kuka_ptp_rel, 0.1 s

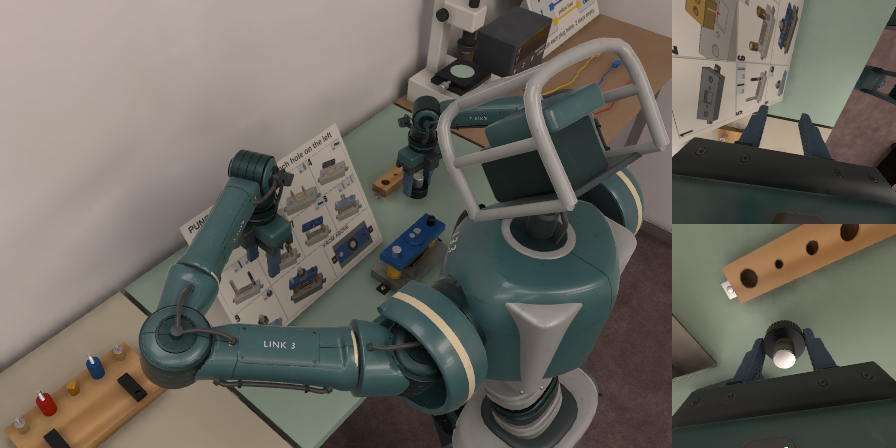R joints 78 57 -88 98 -97 84 -134, 467 -293 56, 0 0 -100, -7 -100 0, 53. L joints 109 55 -93 115 -75 96 -24, 397 219 232, 1 0 -100, -100 -8 -1, 44. Torso joints 422. Base. Camera -219 629 1066, 51 -49 -71, -68 -73 1

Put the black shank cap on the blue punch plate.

R: PTP_REL {A1 2.38, A2 0.31, A3 0.01, A4 1.74, A5 1.61, A6 1.71, A7 -3.26}
R: GRIP(43.0)
L: PTP_REL {A1 -0.26, A2 0.07, A3 -0.16, A4 0.22, A5 -0.31, A6 -0.30, A7 0.08}
SET_torso({t1 2.8})
